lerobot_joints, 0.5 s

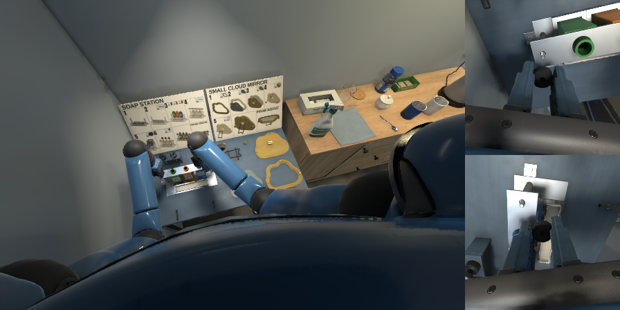R joints -32 14 83 0 -98 -75, 456 23 149, -1 0 -100, -95 -30 1, 24. L joints 3 6 95 0 -101 154, 472 238 154, 0 0 -100, -39 -92 0, 24. Torso joints 845. Base. Camera 92 -15 951, 44 -11 -89, -24 -97 0
{"right_j1.pos": -32.3, "right_j2.pos": 14.4, "right_j3.pos": 83.2, "right_j4.pos": 0.5, "right_j5.pos": -97.9, "right_j6.pos": -75.2, "right_grip.pos": 25, "left_j1.pos": 3.2, "left_j2.pos": 5.9, "left_j3.pos": 95.3, "left_j4.pos": -0.2, "left_j5.pos": -101.4, "left_j6.pos": 153.9, "left_grip.pos": 26, "t1.pos": 845.3, "forward.pos": 0.0, "left.pos": 0.0, "turn_left.pos": 0.0}

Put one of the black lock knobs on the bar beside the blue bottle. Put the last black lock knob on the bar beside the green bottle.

{"right_j1.pos": -28.3, "right_j2.pos": 16.8, "right_j3.pos": 82.2, "right_j4.pos": 0.1, "right_j5.pos": -99.0, "right_j6.pos": -106.2, "right_grip.pos": 14, "left_j1.pos": 2.5, "left_j2.pos": 8.0, "left_j3.pos": 94.2, "left_j4.pos": -0.1, "left_j5.pos": -102.2, "left_j6.pos": 154.6, "left_grip.pos": 13, "t1.pos": 845.3, "forward.pos": 0.0, "left.pos": 0.0, "turn_left.pos": 0.0}
